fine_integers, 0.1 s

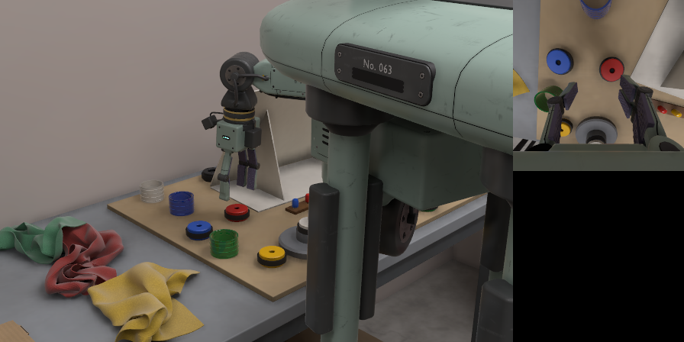R 722 -48 99, 7 4 -100, 47 -88 0, 70. Base. Camera -424 534 613, 82 -45 -35, -49 -87 -2
72219,-4830,9943,-30259,-7540,-1152,6951,0,0,0

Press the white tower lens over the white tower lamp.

77154,-2546,9543,-30197,-7529,-1755,6952,-2,9,4
